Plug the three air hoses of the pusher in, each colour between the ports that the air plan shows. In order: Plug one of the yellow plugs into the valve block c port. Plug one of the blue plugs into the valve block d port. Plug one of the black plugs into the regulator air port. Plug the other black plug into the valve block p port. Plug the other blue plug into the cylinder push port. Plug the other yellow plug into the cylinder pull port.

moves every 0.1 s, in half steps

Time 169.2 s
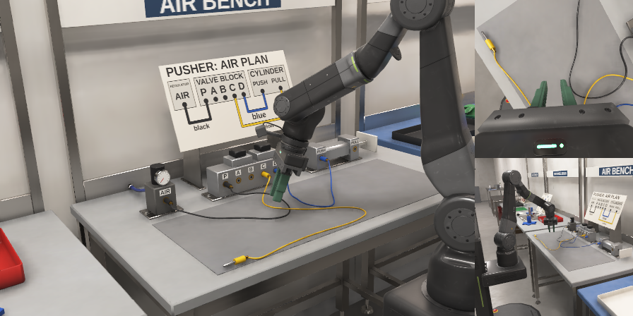C518 R515628560467594495483500598026e586512515

R447510396498464501500
R447512396498464501500
R446514394498468501500
R447516396498472501500
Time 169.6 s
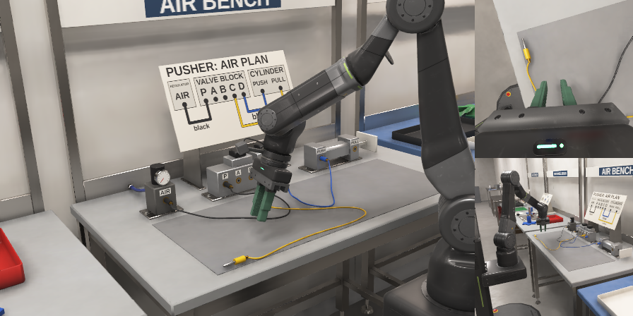C518 R504631540469594487460500592026e580513510

R455516407498478501500
R461516422498482501500
R470512443498488501500
R482510459
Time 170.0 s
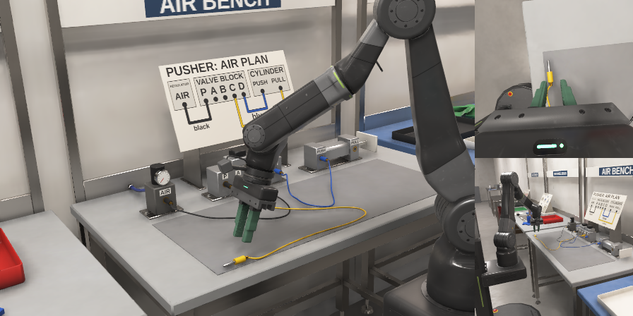C518 R494635520472594482446500584026e574515506

R491504480
hold
hold
R503500501
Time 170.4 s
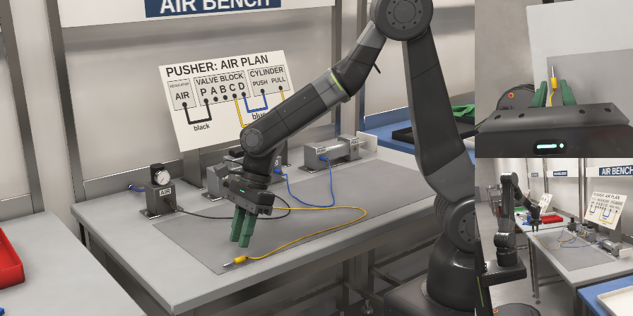C518 R493635517471594481445500584026e573515505

R503502501
R503510501
R503520501
R503528501
